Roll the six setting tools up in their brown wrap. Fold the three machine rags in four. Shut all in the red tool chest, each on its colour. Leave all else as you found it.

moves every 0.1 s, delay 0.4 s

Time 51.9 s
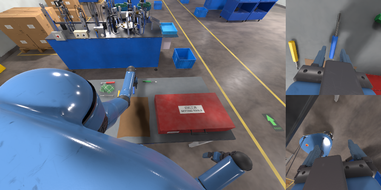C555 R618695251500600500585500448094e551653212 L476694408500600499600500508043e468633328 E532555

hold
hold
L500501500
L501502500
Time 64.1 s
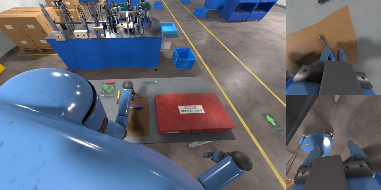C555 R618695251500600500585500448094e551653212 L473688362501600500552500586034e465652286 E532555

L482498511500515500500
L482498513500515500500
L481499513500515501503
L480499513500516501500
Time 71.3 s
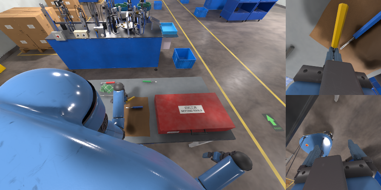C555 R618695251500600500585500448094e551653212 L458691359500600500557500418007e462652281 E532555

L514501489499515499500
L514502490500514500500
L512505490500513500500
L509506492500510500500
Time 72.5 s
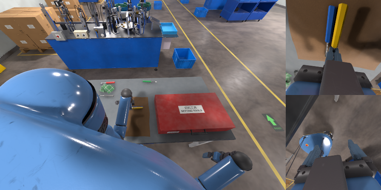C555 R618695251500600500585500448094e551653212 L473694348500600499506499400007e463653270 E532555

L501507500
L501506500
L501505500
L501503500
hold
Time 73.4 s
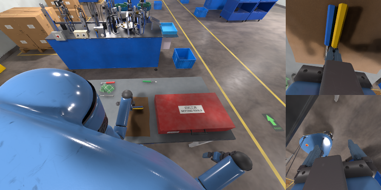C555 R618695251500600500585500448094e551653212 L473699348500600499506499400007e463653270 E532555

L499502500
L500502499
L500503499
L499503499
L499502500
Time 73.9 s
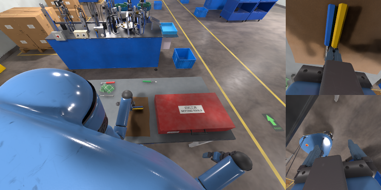C555 R618695251500600500585500448094e551653212 L473699348500600499506499400007e463653270 E532555

L499502500
L500502499
L500502499
hold
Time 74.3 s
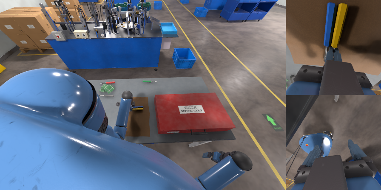C555 R618695251500600500585500448094e551653212 L473701348500600499506499400007e463653269 E532555

hold
L500500500
hold
hold
hold
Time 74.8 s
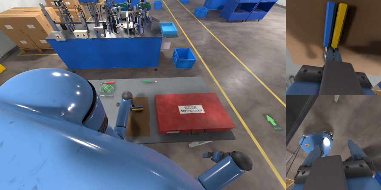C555 R618695252500600500585500448094e551653212 L473701348500600499506499400007e463653269 E532555

hold
L500500500500500500506
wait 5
L499487500
L497475500501500500504
L494477501
L491485502500501500500
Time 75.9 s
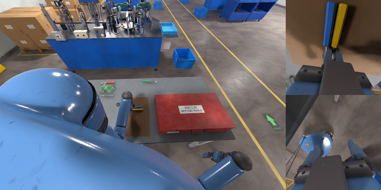C555 R618695252500600500585500448094e551653212 L473701348500600499506499400013e463653269 E532555

L485490505
L477494509500501500500
L470496512
L464496515500501501500
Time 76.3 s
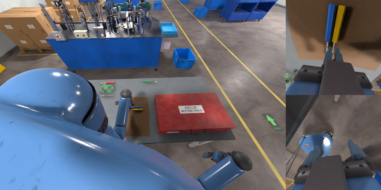C555 R618695251500600500585500448094e551653212 L471694348500600500506500400013e463653270 E532555

L458496519500501501500
L455496520500501500503
L454496521500501500500
L453496522500501501500
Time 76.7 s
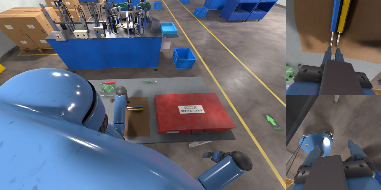C555 R618695251500600500585500448094e551653212 L462691351501600500505500400017e463653274 E532555

L451496524
L450497525500501501503
L453498525
L456499525500501501500
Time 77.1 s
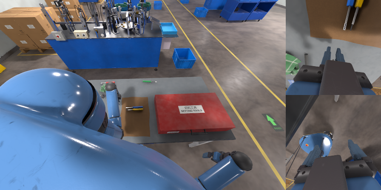C555 R618695251500600500585500448094e551653212 L442689360501600500503500400020e459652285 E532555

L460500524
L463501524501501501500
L469503523
L475505521501501500504
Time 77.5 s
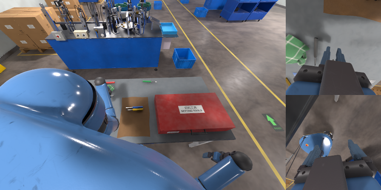C555 R618695251500600500585500448094e551653212 L420688370501600500502500400023e450648299 E532555

L482505518
L487503513
L493501506500500501497
hold
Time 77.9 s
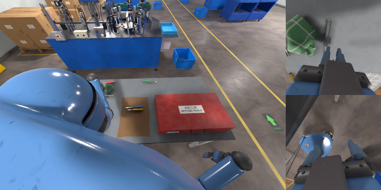C555 R618695251500600500585500448094e551653212 L404689381500600500500500400023e441641311 E532555

L501500500
L501500500
hold
hold
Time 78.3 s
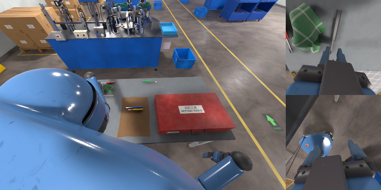C555 R618695251500600500585500448094e551653212 L398690386500600500499500400027e437636316 E532555

L501504501
L501509502
L501513502
L501515502500501500503
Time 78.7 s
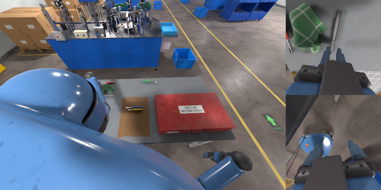C555 R618695251500600500585500448094e551653212 L398690386500600500499500400024e437636316 E532555

L500516501
L499515500
L500511500
L500507500500500500503
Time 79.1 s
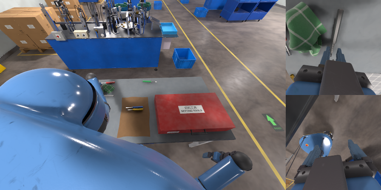C555 R618695251500600500585500448094e551653212 L398695387500600500499500400024e437636317 E532555

L500504500500500500495
hold
hold
L500500499500500500505
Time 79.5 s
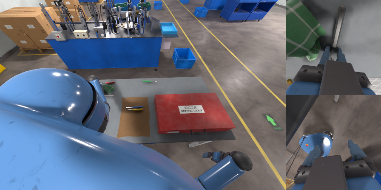C555 R618695251500600500585500448094e551653212 L398701387500600500499500400027e437635317 E532555

hold
hold
hold
L500499500500500500493
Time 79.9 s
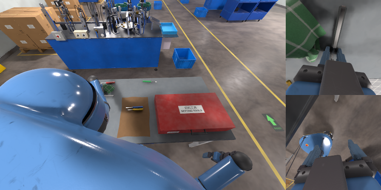C555 R618695251500600500585500448094e551653212 L398702387500600500499500400022e436635318 E532555

hold
L500500500500500500494
hold
L500500500500500500497
hold
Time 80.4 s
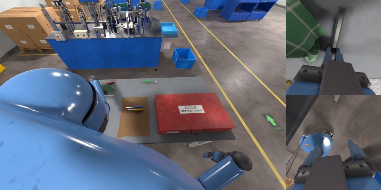C555 R618695251500600500585500448094e551653212 L398702387500600500499500400015e436635318 E532555

hold
hold
hold
hold
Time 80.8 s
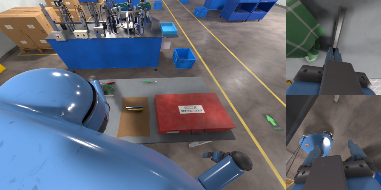C555 R618695252500600500585500448094e551653212 L398701387500600500499500400007e436635318 E532555

L503489498
L506478496500499500500
L510476493
L514480490500499499500
L517488489
L521496488499499500500
L525500485
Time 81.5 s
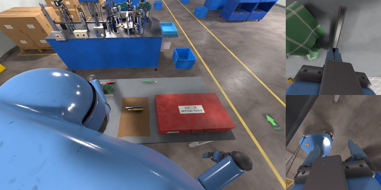C555 R618695251500600500585500448094e551653212 L399697386500600500499500400007e438637316 E532555

L527500483500499500500
L530499482
L533498481500499499500
L535498480
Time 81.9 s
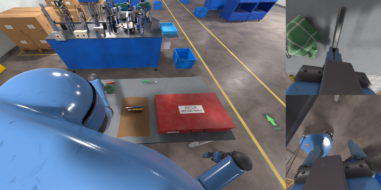C555 R618695252500600500585500448094e551653212 L407691382500600500501500400007e442641311 E532555

L536499480
L536500480500499500500
L537501479
L537501478499499499500
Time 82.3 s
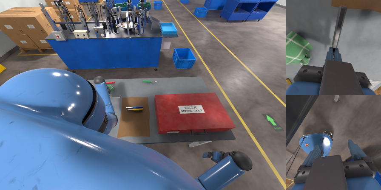C555 R618695251500600500585500448094e551653212 L420691374500600500502500400007e450647301 E532555

L536500478
L536500479500499499500
L536500479
L534499479500499499500
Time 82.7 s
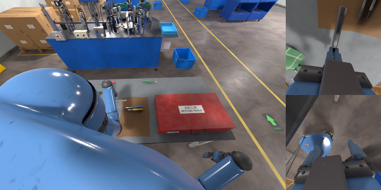C555 R618695251500600499585500448094e551653212 L437691365499600500503500400007e458651289 E532555

L533499480
L531500482
L528501483500499499500
L523508485
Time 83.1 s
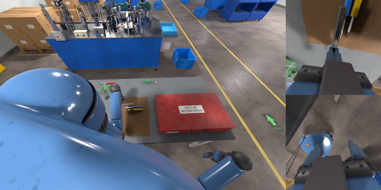C555 R618695251500600500585500448094e551653212 L453691355500600500505500400007e462653278 E532555

L517515487
L512516490
L509512493
L505507496
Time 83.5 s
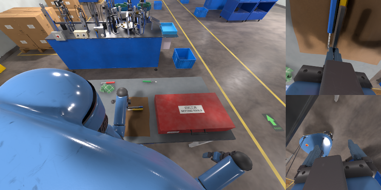C555 R618695251500600500585500448094e551653212 L467691347500600500506500400007e463653270 E532555

hold
hold
hold
L500500500
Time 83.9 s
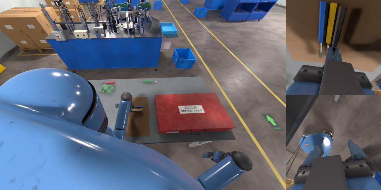C555 R618695251500600500585500448094e551653212 L473698343500600500506500400007e462653264 E532555

L500501500
L500502500
L499502500
L499502501
L500503501
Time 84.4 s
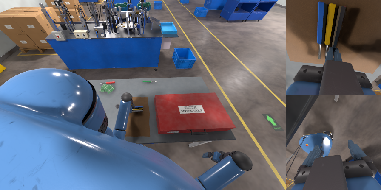C555 R618695251500600500585500448094e551653212 L473699342501600500506500400007e462653264 E532555

L500503500
L500503500
L500502500
L499502500
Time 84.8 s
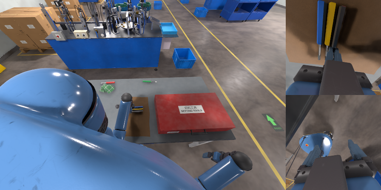C555 R618695251500600500585500448094e551653212 L473700343501600500506500400007e462653264 E532555

L499502500
L500499500
hold
L500500500
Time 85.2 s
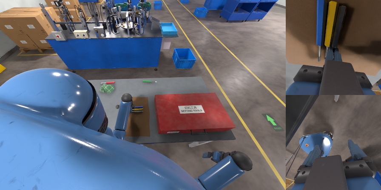C555 R618695251500600500585500448094e551653212 L473701343501600500506500400007e462653264 E532555

hold
hold
hold
L500500500500500500506
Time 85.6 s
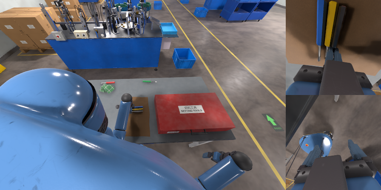C555 R618696251500600500585500448094e551653212 L473701343501600500506500400007e462653264 E532555

hold
hold
hold
hold
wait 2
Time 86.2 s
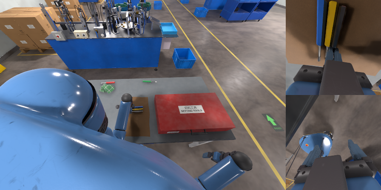C555 R618695251500600500585500448094e551653212 L473701343500600500506500400007e462653264 E532555

hold
L500488500
L500477500499500501505
L498475502
L496478507500499500500
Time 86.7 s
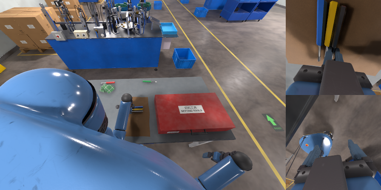C555 R618695251500600500585500448094e551653212 L473701343501600500506500400013e462653264 E532555

L493482516502498500500
L491486526504498500504
L489490535503498500500
L487491541502498500504
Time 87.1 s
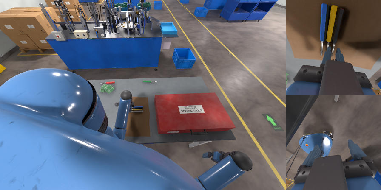C555 R618695252500600500585500448094e551653212 L472692344500600500506500400018e462653266 E532555

L485492544502497500500
L485492546501497500503
L487492546500498500500
L488492544499498500500
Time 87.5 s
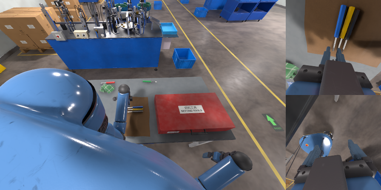C555 R618695252500600500585500448094e551653212 L468687356500600504509504401026e463653276 E532555

L488490540499498500500
L489488536500498501504
L489486535499498501500
L489486534498498500500
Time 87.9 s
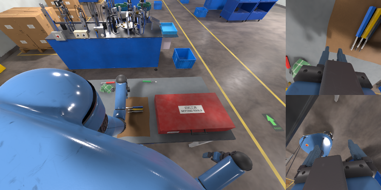C555 R618695251500600500585500448094e551653212 L462683377500600504513504401029e463650295 E532555

L489485534498498500500
L490485534498498500505
L490484534499498500500
L491484533500498500500
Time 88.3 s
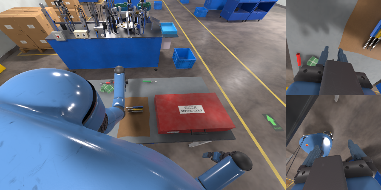C555 R618695252500600500585500448094e551653212 L456678393500600501516502401033e461642313 E532555

L491484531501498500500
L492486527501498500500
L494489521
L497491514501499500505
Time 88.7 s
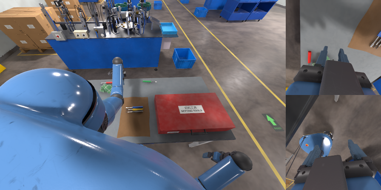C555 R618695251500600500585500448094e551653212 L452671408500600498519498402038e458631329 E532555

L499495507
L499498502500500500500
hold
L500500500500500500505
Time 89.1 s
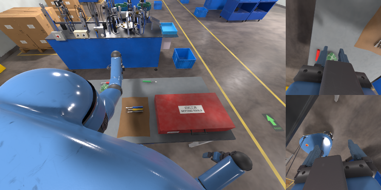C555 R618695251500600500585500448094e551653212 L449666419500600499522499402038e456620340 E532555

L500500499500500500497
hold
L500500500
hold
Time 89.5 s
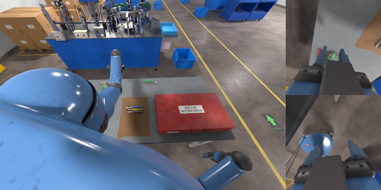C555 R618695251500600500585500448094e551653212 L448665421500600499522499402043e456618342 E532555

hold
B500500499
B503498490
B507494473
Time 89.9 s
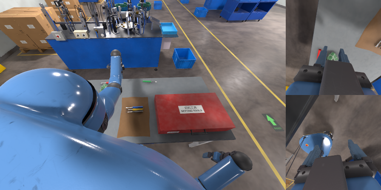C555 R618695251500600500585500448094e551653212 L448665420500600499522499402040e456618342 E532555

B511490457
B514488446
B516487441
B515487443
L499499499 B512490453
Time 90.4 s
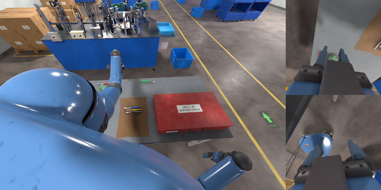C555 R619695252501600500585499448094e553653212 L449665421501600499522499402040e457618342 E532555

B508494468
B503497485
hold
hold
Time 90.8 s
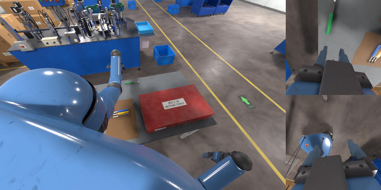C555 R617696251500600499585500448094e550653211 L448665420500600499522499402040e455618341 E532555

hold
hold
hold
hold
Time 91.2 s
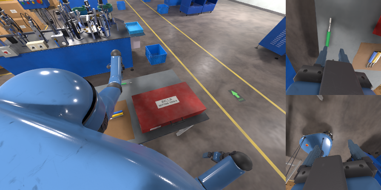C555 R618696251500600500585500448094e551653212 L448665420500600499522499402040e455618342 E532555

hold
hold
R500501500 L499501500
R500507500e500507500 L500507500e500507500
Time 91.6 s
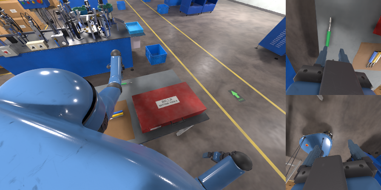C555 R618696251500600500585500448094e551653212 L448665420500600499522499402040e455618342 E532555

R500515500e500516500 L501515500e500516500
R500521500e500521500 L501521500e500521500
R500525500e499521500 L500525500e500522499
R500524500e499520500 L500524500e500521499
